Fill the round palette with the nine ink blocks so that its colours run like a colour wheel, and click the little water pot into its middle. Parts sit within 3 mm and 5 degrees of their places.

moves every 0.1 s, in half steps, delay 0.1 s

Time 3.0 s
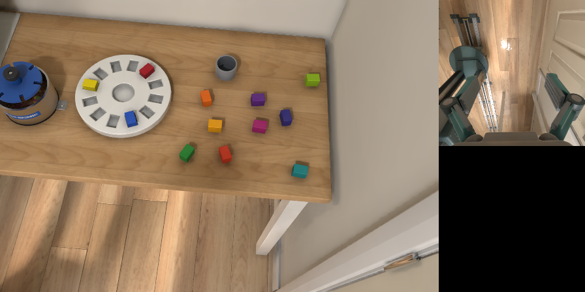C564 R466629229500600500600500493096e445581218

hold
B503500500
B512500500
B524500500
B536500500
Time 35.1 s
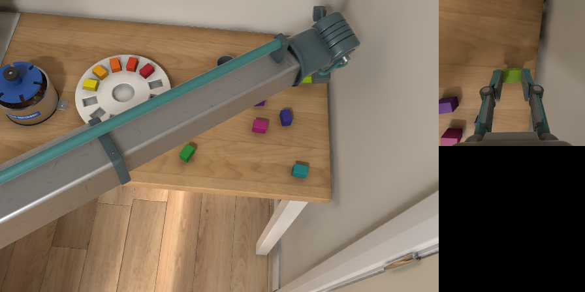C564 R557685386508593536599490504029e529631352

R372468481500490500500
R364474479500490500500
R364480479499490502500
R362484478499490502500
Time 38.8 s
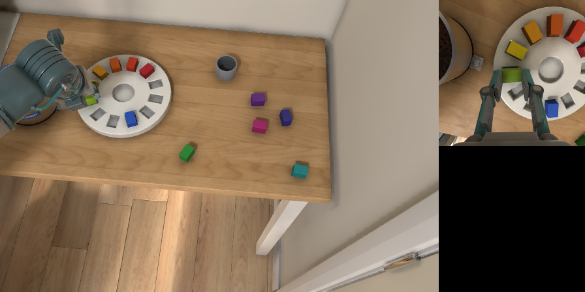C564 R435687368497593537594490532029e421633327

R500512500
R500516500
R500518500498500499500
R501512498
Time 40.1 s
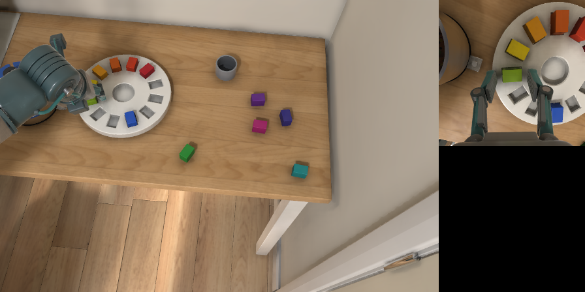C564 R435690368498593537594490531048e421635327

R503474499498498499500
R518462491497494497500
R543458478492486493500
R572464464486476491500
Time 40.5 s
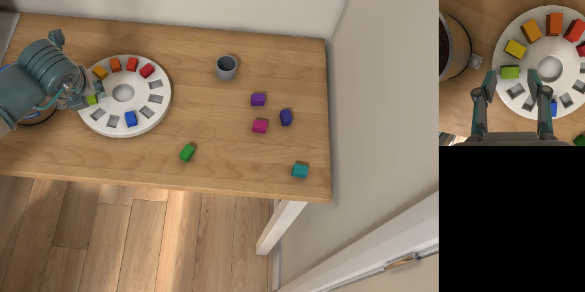C564 R438684367498593536593489535048e423630327

R595474452483470488500
R607484445480466490500
R612490443478464489500
R613494441476464488500
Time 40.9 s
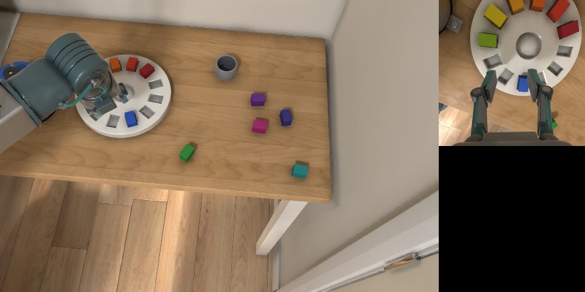C564 R455681358498597525584488553048e438626326

R613500439476464490500
R613504439478464491500
R615508441477464493500
R610514444479466493500
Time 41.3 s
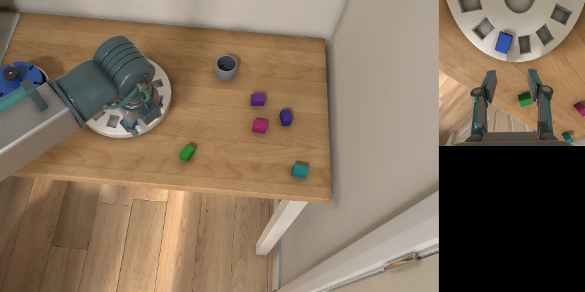C564 R471681349499599514572491568048e451625325

R600518449480468496500
R580522458482472497500
R560524468486478498500
R538520480
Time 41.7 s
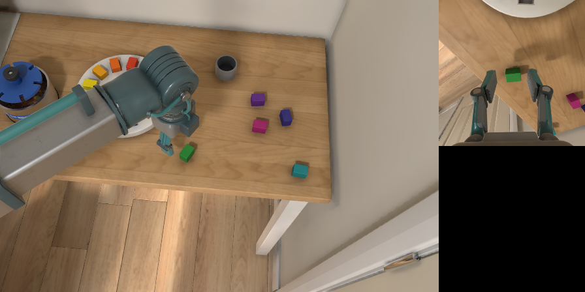C564 R488684340500600502557499582048e469627324

R520512489496494499500
hold
hold
hold
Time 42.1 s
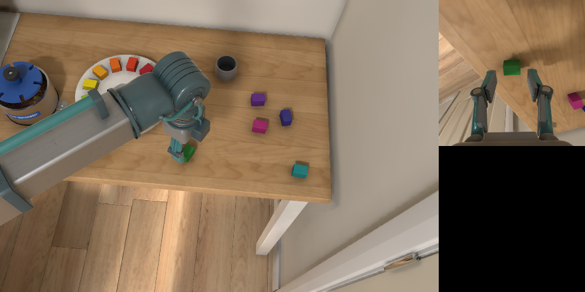C564 R491686339500600500555500583048e471629324

R500520500500498500500
R500536500
R500538500
R500528500500498500500
hold
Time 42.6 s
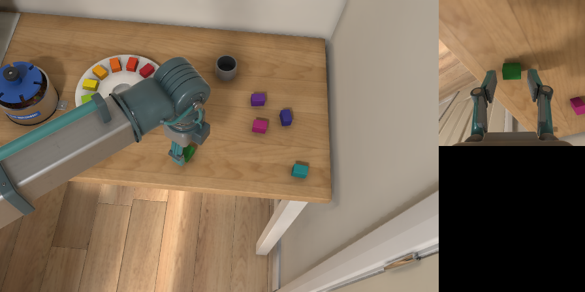C564 R491691339500600500554500584048e471633324

hold
hold
R500500500500500500472
hold
hold
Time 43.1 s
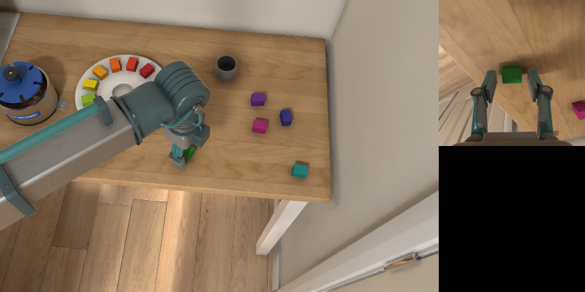C564 R491692339500600500554500584048e471634324

hold
hold
hold
R498496499
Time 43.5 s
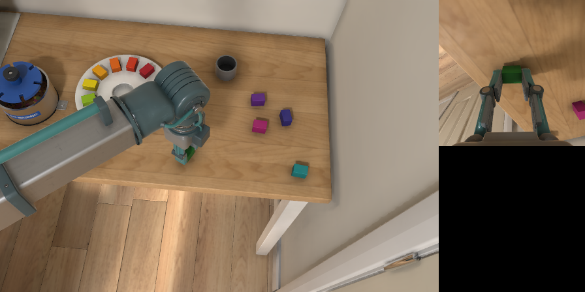C564 R491692339500600500554500584029e471634324

R496482501500502500500
R488464505
R466446515500504500500
R442440526500506500500
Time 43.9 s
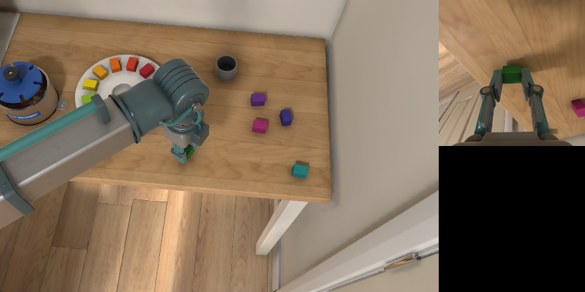C564 R490688339500600500554500584029e469630325

R413444538500508500500
R393454547500508500500
R381470553500510500500
R376482556500510500500
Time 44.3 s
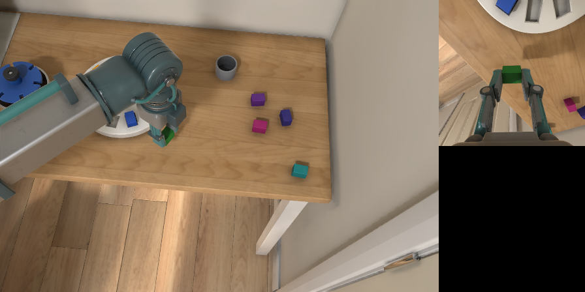C564 R478680345500600500558500582029e459624329

R373494557499510502500
R376504556499508502500
R386514550501508503500
R398522544502508501500
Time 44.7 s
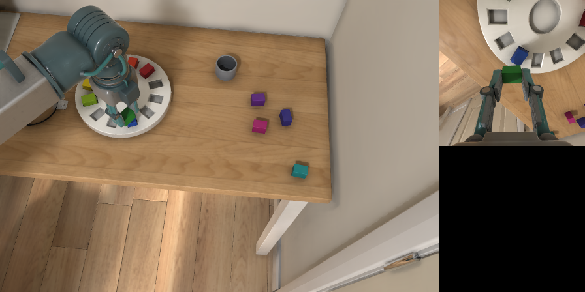C564 R455678355500600499562500578029e436622338

R422526535
R444526525500504500500
R471518514
R486510506
